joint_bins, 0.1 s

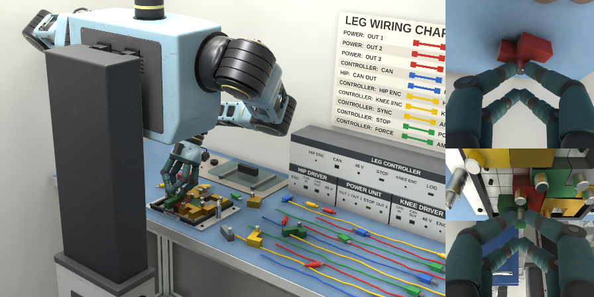R joints 54 -11 -94 64 -94 85 -15, 245 130 65, -50 -1 -86, 1 -100 0, 5, tips 18 -9 130, 19 12 131, -19 4 130, -19 -5 130. L joints 76 79 -126 107 -135 70 -120, 303 513 44, -7 53 -85, -99 -15 0, 5, tips 19 11 130, 19 -10 130, -19 -5 130, -19 5 130. Torso joints 853. Base. Camera -854 -944 787, 72 59 -37, 64 -77 1

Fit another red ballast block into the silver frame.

127 127 127 125 128 127 126 0 128 128 128 128 128 128 128 128 128 128 128 128 128 128 128 128 128 128 128 0 128 128 128 128 128 128 128 128 128 128 128 128 128 128 128 128
